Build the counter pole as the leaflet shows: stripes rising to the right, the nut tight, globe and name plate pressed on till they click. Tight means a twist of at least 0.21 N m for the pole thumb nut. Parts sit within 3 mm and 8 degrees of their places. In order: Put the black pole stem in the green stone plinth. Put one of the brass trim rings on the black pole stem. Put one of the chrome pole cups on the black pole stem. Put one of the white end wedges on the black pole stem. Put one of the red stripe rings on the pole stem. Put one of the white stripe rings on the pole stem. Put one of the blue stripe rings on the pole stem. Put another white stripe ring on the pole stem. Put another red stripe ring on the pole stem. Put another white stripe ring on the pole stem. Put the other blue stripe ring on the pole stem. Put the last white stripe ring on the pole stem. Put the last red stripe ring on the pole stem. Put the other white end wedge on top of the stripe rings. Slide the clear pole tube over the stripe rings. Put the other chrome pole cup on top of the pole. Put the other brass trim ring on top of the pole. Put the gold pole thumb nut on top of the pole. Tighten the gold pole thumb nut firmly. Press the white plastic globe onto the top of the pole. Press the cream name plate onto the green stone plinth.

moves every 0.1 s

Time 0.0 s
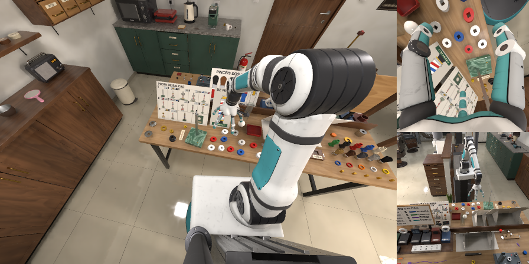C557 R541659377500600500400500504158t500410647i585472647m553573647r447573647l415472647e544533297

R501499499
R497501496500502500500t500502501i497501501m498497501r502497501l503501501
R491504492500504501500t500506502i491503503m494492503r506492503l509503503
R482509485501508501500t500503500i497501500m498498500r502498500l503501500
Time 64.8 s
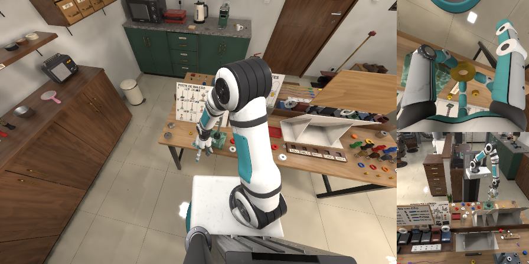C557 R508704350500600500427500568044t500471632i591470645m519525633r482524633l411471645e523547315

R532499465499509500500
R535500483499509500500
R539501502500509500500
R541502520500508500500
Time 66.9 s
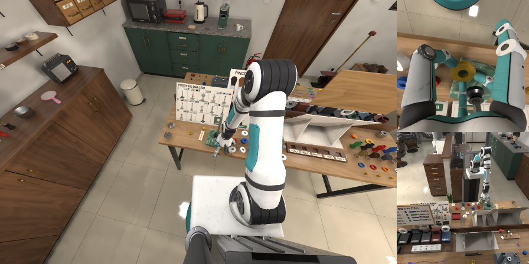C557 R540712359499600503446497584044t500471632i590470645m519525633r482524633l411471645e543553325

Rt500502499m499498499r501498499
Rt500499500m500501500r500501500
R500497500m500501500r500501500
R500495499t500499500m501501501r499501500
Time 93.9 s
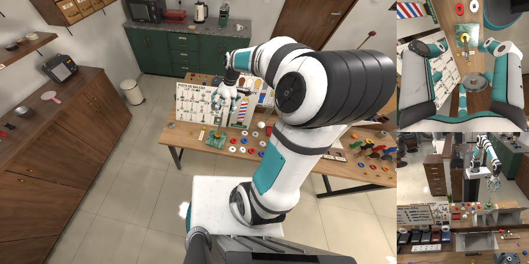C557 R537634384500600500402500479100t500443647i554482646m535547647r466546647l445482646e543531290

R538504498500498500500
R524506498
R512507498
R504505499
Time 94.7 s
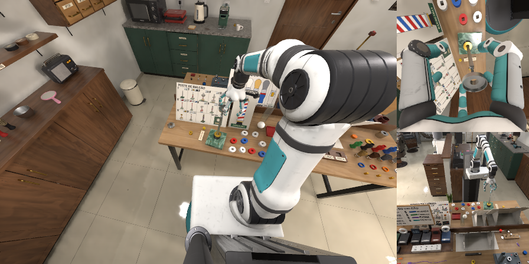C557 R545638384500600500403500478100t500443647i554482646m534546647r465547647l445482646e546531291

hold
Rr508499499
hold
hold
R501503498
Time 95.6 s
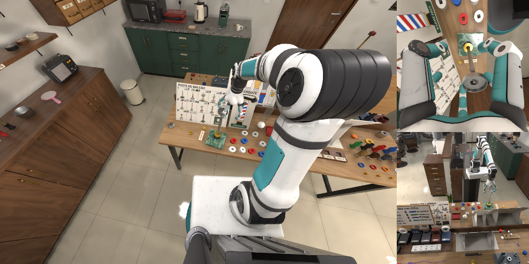C557 R545646384500600500403500478100t500443647i554482646m534547646r466547646l445482646e545532294

R501527499500500501500m492499500
R502528498499500503500
R502528499499500506500m492499500
R502530499499500509500
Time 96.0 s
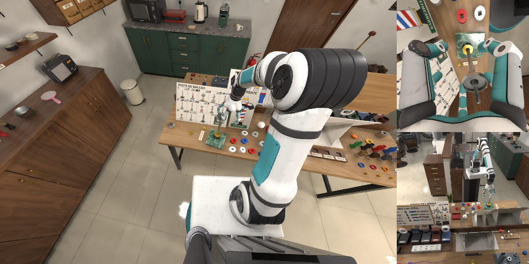C557 R545658383494600499403494478100t500443647i554482646m535547647r466547647l445482646e546535301

R502533498498500511500
R502537498498500508500
R502541498499500504500
R501544498500500502500m491498500
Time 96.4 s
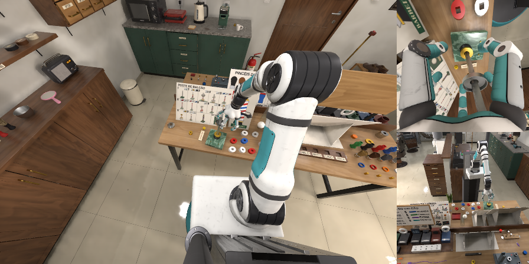C557 R545675383484599496404484478100t500443647i554482646m534547647r466547647l445482646e549541311

R501544498
R501544498r509499499
R501542498
R501537499
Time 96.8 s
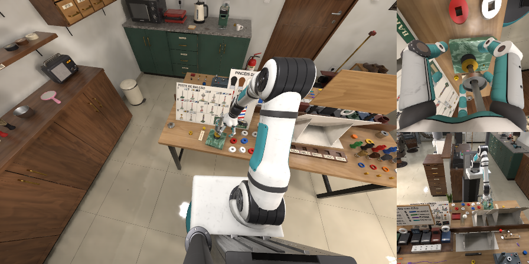C557 R545694383484599496404483478100t500443647i554482646m534547647r465547647l445482646e550550322

R501531499
R500520499m492498499r510498499
R501511499t500498500i502499500m493499499r509499499l498499500
R504504500t500495500i505498500m496503499r507503499l495498500
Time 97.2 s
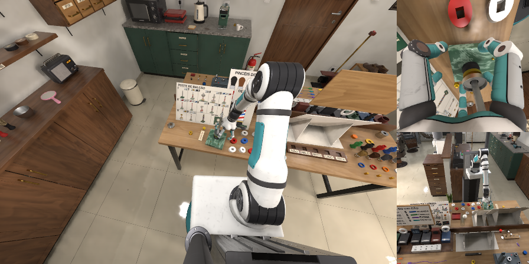C557 R545702383484599496404484478101t500442647i555482646m534547647r465547646l445482646e551556328

R507501501t500491500i509497500m498507500r504506500l492497500
R508500501t500489500i510497500m501510500r501510500l490497500
R508500501t500490500i510497500m504511500r498510500l490497500
R507500500m505508500r497509500
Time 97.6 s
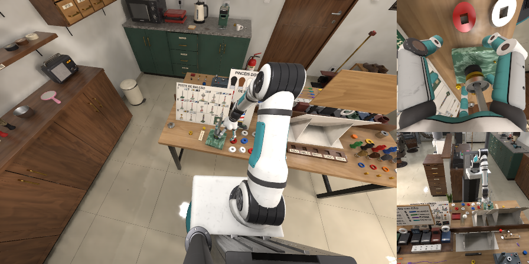C557 R548703384484599496404484478123t500429647i566478647m537559647r464559646l434478647e552557328

R505500500t500502500i499500500m502501500r500503500l501500500
Rt500500499i501500500m504498500r496499500l499500500
Rt500496500i504499500m505500500r493499500l496499500
Rt500492500i508498500m506503500r492502500l492498500
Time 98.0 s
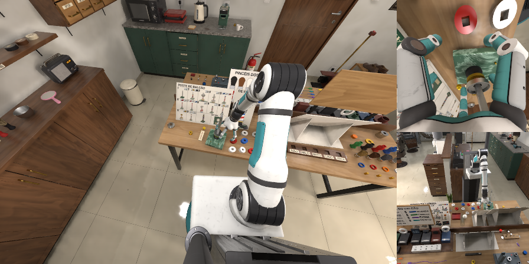C557 R549703384484599496404484478130t500427647i569478647m542560647r459560647l431478647e553557329

R501499499i506498500r494503500
hold
hold
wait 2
Rt500496500i504499500m503503500r498503500l497499500
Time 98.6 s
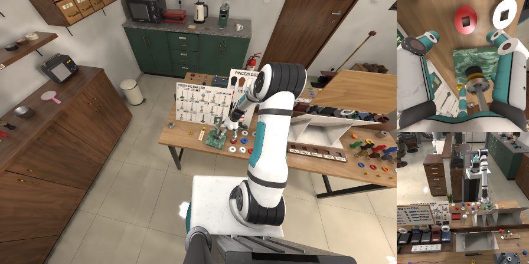C557 R549703384484599496404484478138t500423647i573476647m545562647r454563647l426476647e553557329

Rt500495500i505498500m503504500r497504500l496498500
hold
Rl498499500
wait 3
R505495500
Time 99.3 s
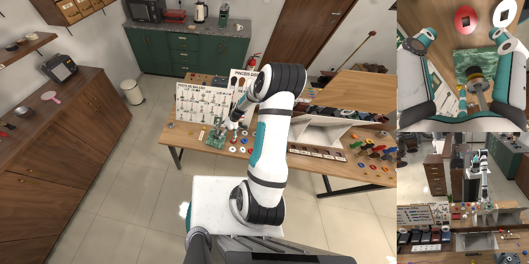C557 R549703384484599496404484478148t500418647i578474647m548566647r452566647l422474647e553557329

R511490502
R520483504
R526478504500501500500t500501500i499500500r501499500l501501500
R526480504500505499500
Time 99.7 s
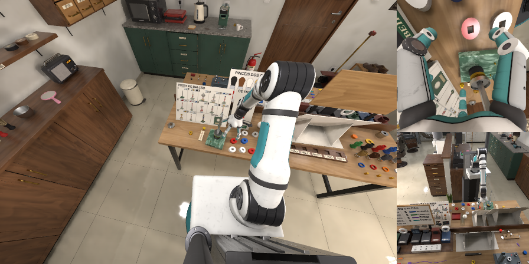C557 R556697386484599497404484479148t500418647i578474647m548566647r452566647l422474647e556554326

R522486503500509499500t500502500m499499500
R516493502499513499500t500503501i497501501m498497501r502497501l503501501
R511498500498516498500t500507501i492503502m495492502r505493502l508502502
R509501499498518497500t500501500i498501500m499499500r501499500l502500500
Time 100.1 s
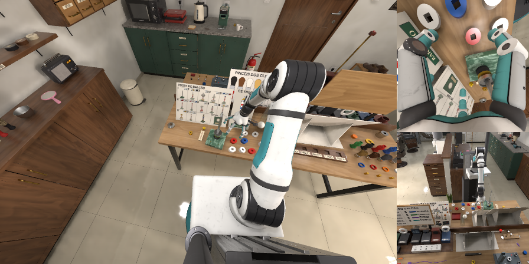C557 R563693387485599498401485497141t500422647i575475648m546563648r454563647l425476647e559553324

R508501499499518498500t500501500i498501500m498498500r502498500l503501500
R508501499499518498500t500497499i503499499m502502499r499502499l497499499
R508501499499518498500t500500499m501502499
R508502499499518497500t500503500i496501500m498497500r502496500l504501500
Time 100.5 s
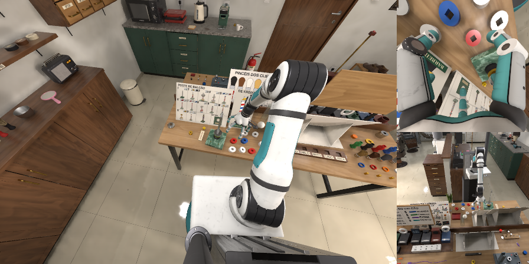C557 R567694387488599500404489524139t500422647i575476647m546563647r455563647l426476647e560553324

R508502498499518497500t500502500i500500499m500500499r500500499l500500499
R508501498499518498500t500502500i498501499m499498499r501499499l502501499
R508501499499519498500t500504500i498501500m498497500r502498500l502501500
R508501499498519498500t500500499i499500500m499499500r501499500l501500500
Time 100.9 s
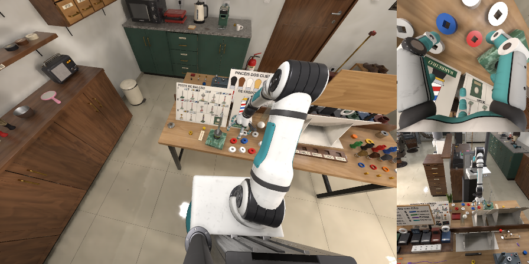C557 R570695387492600501413493550134t500425647i572477647m544561646r456561646l428477647e560553324

R508501499498518498500t500501500i499500500m499499500l501500500
R508501499499518498500t500502501i494502501m496495501r504495501l506502501
R508501499499518498500t500501500i499500500m499499500r501499500l501500500
R508501499499518498500
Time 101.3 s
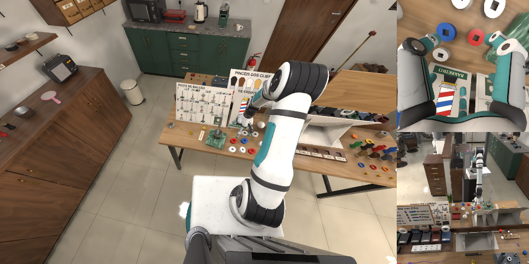C557 R574696387495600500430496571127t500427647i569478647m542557647r459557647l432478647e561554324

R508501499499518497500t500503500i496502500m497496500r503496500l505502500
R508501499499518497500t500501500i500500499m500499500r500499500l500500499
R507501499498518498500t500503500i497501500m499499500r500499500l502501500
R508501499498518498500t500503500i496501500m498497500r502496500l503501500
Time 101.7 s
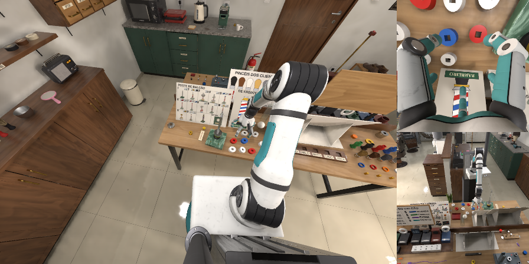C557 R577697387498600499452500588124t500429647i568478647m541556647r459556647l433478647e562555325

R508501499499518498500t500501500i499500500m500500499r500499500l501501500
R508501499499518498500i499500500m500500499
R508501499499518499500t500504500i494502500m497496500r503496500l506502500
R508502499498518500500t500501500i499501500m499499500r501500500l501500500
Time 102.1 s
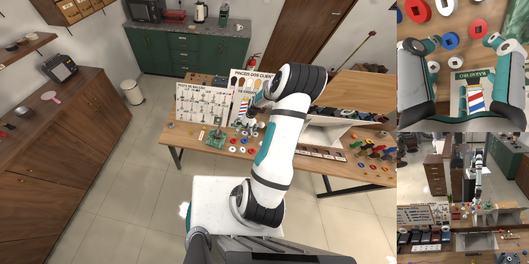C557 R580697386500600497477503597120t500431647i565479647m540555646r460554647l435479647e563556326

R508502499498518500500t500501500r500501500
R508501499498518501500t500504500i495502500m497496500r503496500l505501500
R508501499498518501500t500501500i499500500m500499500r500499500l501500500
R509501499498519501500t500502500i498500500m498498500r501498500l502501500
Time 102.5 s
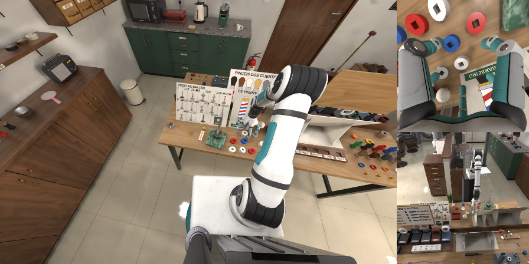C557 R584698386498600494504506600113t500434647i561480647m537551646r463551647l439480647e565558327

R509501500498519501500t500505500i493502500m496494500r504495500l507502500
R508501499498518502500t500502500i501500500m500501500r500501500l499500500
R508501499498518502500i501500500m501501500r500501500l499500500
R508501499498518501500t500499500
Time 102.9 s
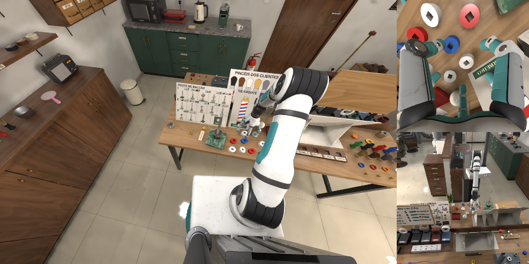C557 R587699386494599492531510594109t500437647i560481647m537550647r463551647l440481647e569560328

R509501499498518501500t500501500i500500499m501500500r500500499l500500499
R508501499498518502500t500502500i496501500m497496500r502497500l504501500
R508501499498518502500t500506500i490503500m493491500r506492500l510503500
R509501499498518501500t500501500i498501500m499499500r501499500l502501500
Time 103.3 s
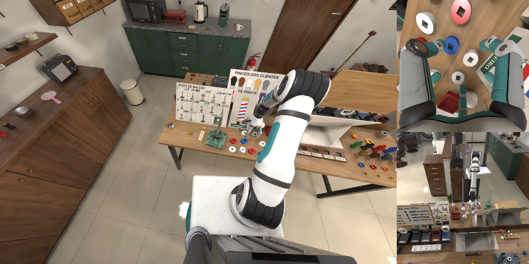C557 R590700386489599491555514582104t500439647i557482647m535548646r465549647l443482647e572562328

R509501499498518501500i501500500l499500500
R508502498498518501500t500499500i503499500m502503500r498502500l497499500
R508501498498518501500t500501500
R508501499499519502500
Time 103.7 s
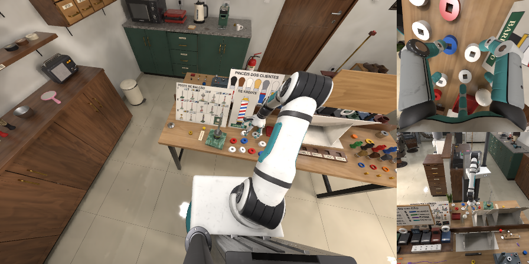C557 R594701386485598491575517564104t500439647i557482647m535548647r465549647l443482647e575564328

R508501500499519502500i499500500m499499500r501499500l501500500
R508501499498518501500t500502500i496501500m498497500r502497500l504501500
R508501499498518501500t500506499i491503499m494492499r505493499l509503499
R508502499498517501500t500501500i499500500m500499500r500499500l501500500
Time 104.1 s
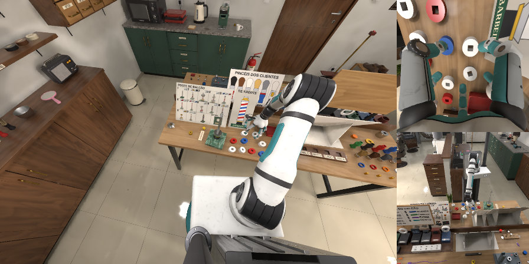C557 R597702386481598493589520540098t500442647i553483647m533545646r467546647l447483646e578566328

R508502498498516501500t500501500i501500500m501501500r500501500l499500500
R506504498499513501500
R504506499499509501500
R502506499499505501500
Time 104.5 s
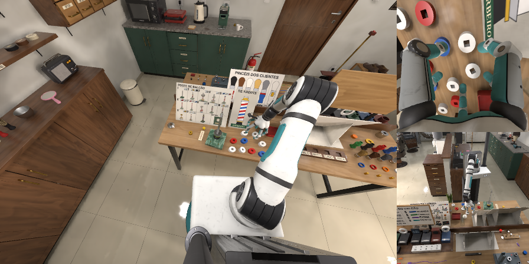C557 R600704386478597495595523522098t500443647i554483647m534546646r467546647l446483646e581568328

R500505499500502500500
hold
hold
hold
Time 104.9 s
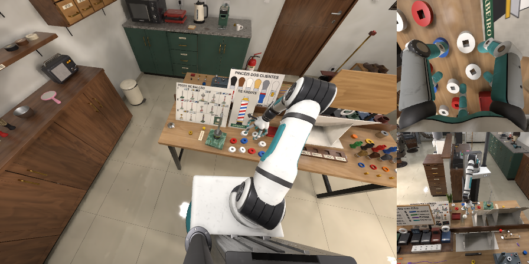C557 R600705386478597495595523520098t500443647i554483647m534546646r467547647l446483646e581569328

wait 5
R499500499
hold
hold
hold
R499503499500499500500
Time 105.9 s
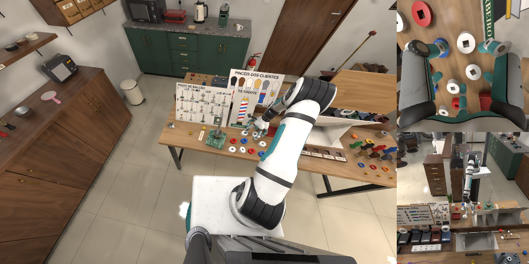C557 R600706386478597495595523520098t500443647i554483647m534546646r467547647l446483646e581569329

R498509499
R498516500500498500500
R498519500501498500500
R498517499
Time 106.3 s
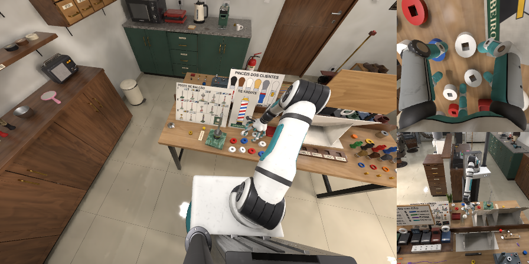C557 R599713386478597495595523523098t500443647i554483647m534546646r467547647l446483646e582573331

R499511498
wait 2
R499500499
Ri499500500r500499500l501500500
Rt500504500i494502500m496495500r503495500l506502500
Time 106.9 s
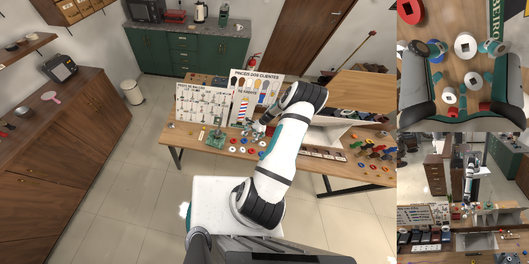C557 R599715386478597495595522523098t500443647i554483647m534546646r467546646l446483646e582575332

Rt500508499i489503499m493491499r506491499l511503499
Rt500510499i486504498m491488498r509488498l514504498
Rt500509499
R502500499t500509499i489504498m493491498r507490498l510504498
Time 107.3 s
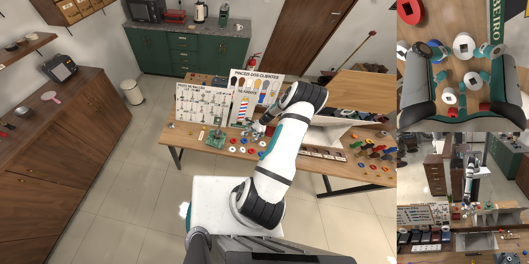C557 R598715386478597495595523523076t500453646i541486645m528536645r472536645l459486645e582575332

R503500500t500507499m493493499r507493499l507503499
R503500500t500508499i492503499m492492499r508492499l508503499
Rt500507499i493502499m491493498r509493498l507502499
Rt500496502i508497503m499505502r501505502l493497503
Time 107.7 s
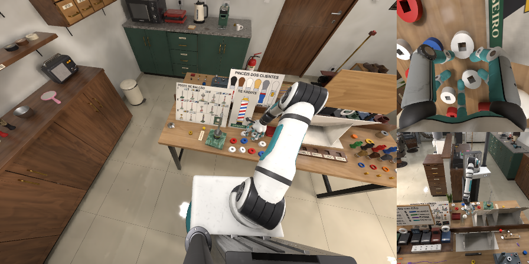C557 R600715386478597495595523523062t500462644i532490644m527529645r473529645l468490644e583575332

Rt500494502r500507502
Rm499508502r500508502
Ri504499501m497506501r503506501
Ri501500500r504505500
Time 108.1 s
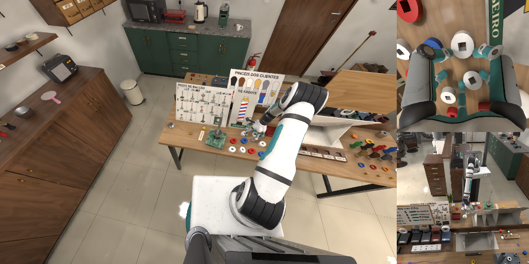C557 R600715386478597495595523523074t500456646i542486647m528536647r472535647l459486647e583575332

R500499499m497503500l499500500
R500498499m496502500r504503500
R500494500
R500489499m495500499r505500500
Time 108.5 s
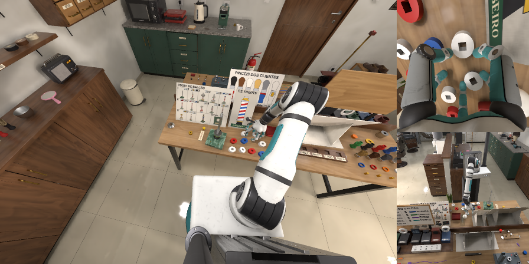C557 R600714386478597495595523523077t500456646i542486647m528539648r472539647l458486647e582575331

R500487499m495499499r505499499
R500487499m495498499r505498499
R500490499m495497499r506497499
Rr506496499
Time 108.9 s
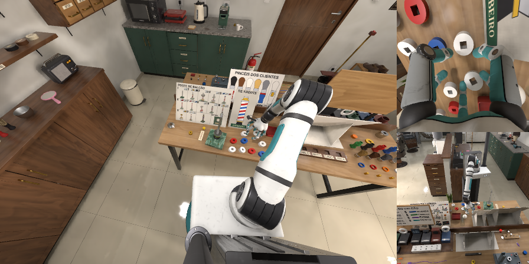C557 R600709386478597495595523523076t500456646i542486647m528538647r473539647l458486647e582571330

Rm494497498r506496498
Rm493497498r506496498
Rm493497498r506496498
Rm493497499r507497499
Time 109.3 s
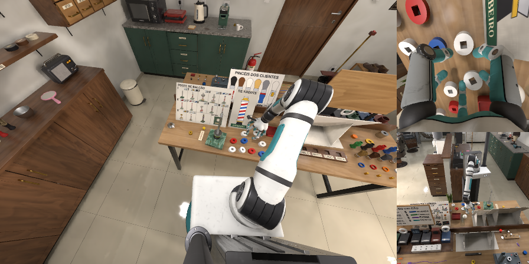C557 R600709386478597495595523523073t500456646i542486647m527536646r473536646l458486647e582571330

hold
R499498499
R497493499m493498499r508498499
R494486499500501500500m492498499
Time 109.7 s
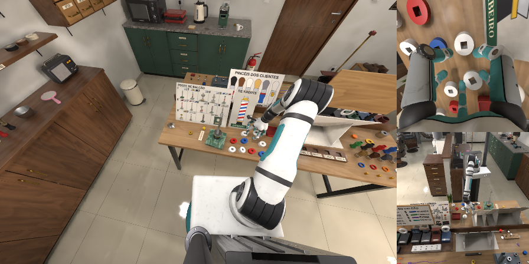C557 R599708386478597495595523523072t500456646i542486647m527536646r473535647l458486647e581570330

R487474499500504500500
R481464499500506500500r508499499
R475458498500507500500r509499499
R472456498500507500500m491498499
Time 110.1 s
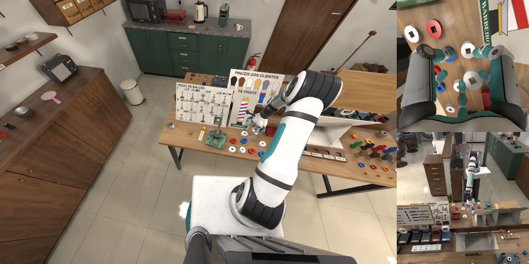C557 R592695386478597497596522515072t500456646i542486647m527535647r473535647l458486647e575560324

R471455498500508500500
R471455498500508501500
R471455498499508501500r510499498
R472455498499508501500m491498498
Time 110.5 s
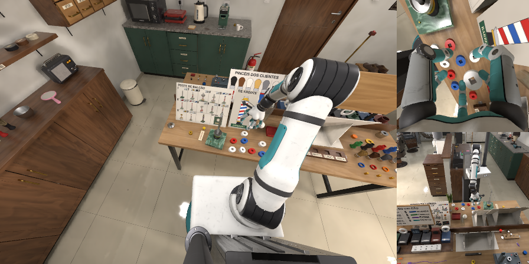C557 R579676386478597500597522504072t500456646i542486647m527535647r473536647l458486647e566547315

R472454498500508500500
R472454498500508500500m490498498
R471455498500508501500m490499498
R469459497500508501500r511498498
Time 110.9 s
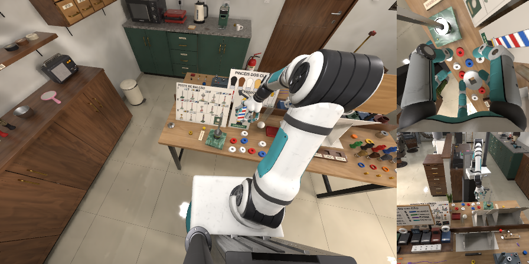C557 R567656385478597503597522492072t500456646i542486647m527535647r473536647l458486647e558537303

R465464497500508500500
R460470497499508500500
R455475498500508501500m489499498
R453479498500508501500
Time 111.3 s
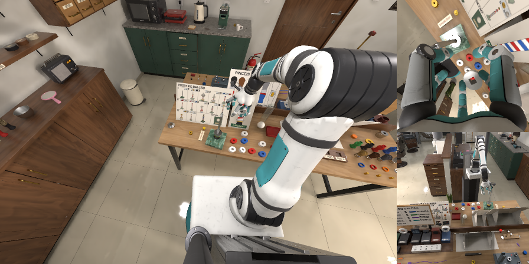C557 R550643385478598505595522480072t500456646i542486647m527535647r473536647l458486647e550532293

R452480497500508501500r512498498
R452480497500508501500
R458484497500507501500
R467489497500505500500
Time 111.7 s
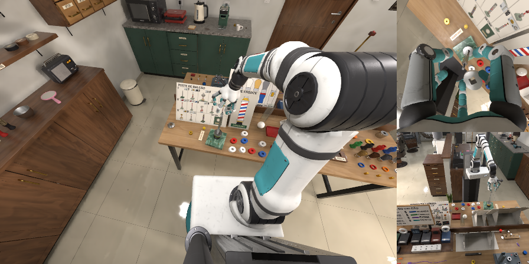C557 R530636384479597508592522469072t500456646i542486647m527535647r473536647l458486647e545530287

R481496498500503500500m488499498
R492501499500502501500
R499504499r513498498
R501503499
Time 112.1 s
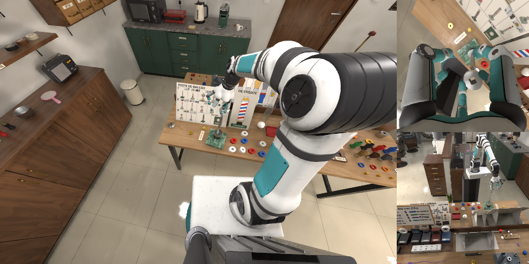C557 R524636384479597508591522466072t500456646i542486647m527536647r473536647l458486647e544530287

R501502499
hold
R501499498m487499498
hold
